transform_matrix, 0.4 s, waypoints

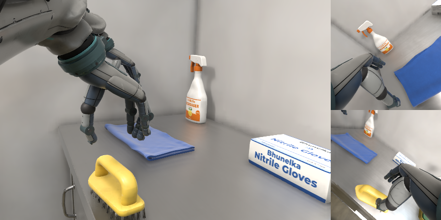R 451 -59 140, -4 17 -98, 96 27 1, 60, tips 15 10 122, 21 85 123, 4 85 123, -13 86 120, -27 87 105. L 571 426 157, 0 0 -100, -99 -17 0, 93, tips 14 10 122, 21 -103 119, 4 -104 123, -13 -105 119, -28 -102 98. Camera 378 -497 276, 35 91 -21, 94 -35 3
right matrix: -0.268 0.962 -0.041 0.451 0.948 0.271 0.168 -0.059 0.173 0.006 -0.985 0.140; gripper: 0.060; thumb: 0.015 0.010 0.122; index: 0.021 0.085 0.123; middle: 0.004 0.085 0.123; ring: -0.013 0.086 0.120; little: -0.027 0.087 0.105
left matrix: 0.170 -0.985 -0.003 0.571 -0.985 -0.170 0.003 0.426 -0.003 0.002 -1.000 0.157; gripper: 0.093; thumb: 0.014 0.010 0.122; index: 0.021 -0.103 0.119; middle: 0.004 -0.104 0.123; ring: -0.013 -0.105 0.119; little: -0.028 -0.102 0.098

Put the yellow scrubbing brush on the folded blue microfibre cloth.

right matrix: -0.268 0.962 -0.041 0.450 0.948 0.271 0.168 -0.060 0.173 0.006 -0.985 0.062
left matrix: 0.170 -0.986 -0.003 0.571 -0.986 -0.170 0.003 0.426 -0.004 0.002 -1.000 0.158; thumb: 0.015 0.010 0.122; middle: 0.004 -0.105 0.123; little: -0.028 -0.101 0.098
